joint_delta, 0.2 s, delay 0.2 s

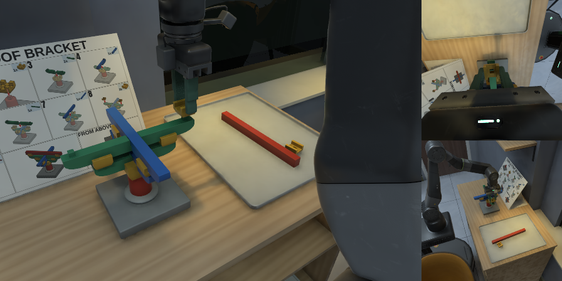R joints -4 27 88 0 65 93, 519 -37 205, -1 0 -100, -100 -1 1, 33. Torso joints 405. Base. Camera 49 217 488, 68 -46 -57, -55 -84 2

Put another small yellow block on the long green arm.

R501503508500483499490 B500500500
